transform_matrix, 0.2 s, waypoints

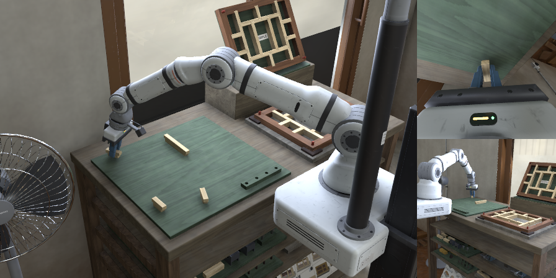R 789 369 39, 23 11 -97, -46 89 -1, 15. Camera -490 996 996, 65 -53 -54, -63 -78 1
matrix: -0.858 -0.460 0.230 0.789 -0.445 0.888 0.113 0.369 -0.256 -0.005 -0.967 0.039; gripper: 0.015

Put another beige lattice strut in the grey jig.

matrix: -0.865 -0.447 0.229 0.788 -0.433 0.894 0.112 0.363 -0.255 -0.003 -0.967 0.070; gripper: 0.000
